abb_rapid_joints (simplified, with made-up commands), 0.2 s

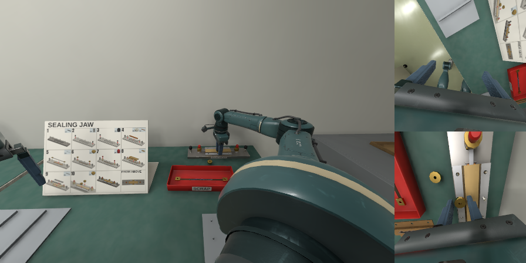R joints 24 87 -28 78 88 -85 -58, 365 -611 875, -1 0 -100, 74 -67 -1, 32. L joints 113 17 -92 79 -69 98 -117, 479 43 1088, 0 0 -100, 0 -100 0, 110. Torso joints 353. Base. Head -51 28. Camera 86 -71 1310, 55 -69 -47, -78 -63 0
T_ROB_R: MoveAbsJ [23.6,86.9,-28.5,78.1,88.2,-85.3,-58.3], v10, fine, tool0;
T_ROB_R: g_MoveTo 31.8;
T_ROB_L: MoveAbsJ [112.9,16.8,-92.4,79.0,-69.2,98.3,-116.7], v10, fine, tool0;
T_ROB_L: g_MoveTo 110.0;
Set_torso [353.2];
Set_base [0.0,0.0,0.0];
Set_head [-51.3,27.8];

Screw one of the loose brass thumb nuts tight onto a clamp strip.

T_ROB_R: MoveAbsJ [23.4,87.0,-28.3,78.4,88.0,-85.2,-87.0], v10, fine, tool0;
Set_base [0.1,0.2,0.0];
